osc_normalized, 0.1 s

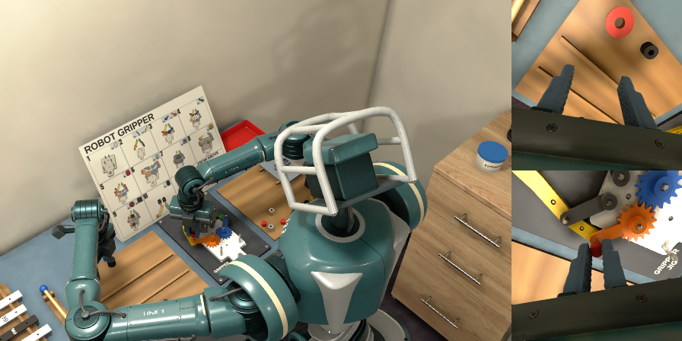R 452 68 58, 0 -1 -100, -79 -62 1, 14. L 479 337 108, 0 0 -100, 51 -86 0, 52. Base. Camera -429 694 1386, 51 -49 -71, -67 -74 3

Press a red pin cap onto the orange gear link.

[0.000, 0.000, 0.000, 0.000, 0.000, 0.000, 0.87, 0.000, 0.000, 0.000, 0.000, 0.000, 0.000, 0.05, 0.000, 0.000, 0.000]
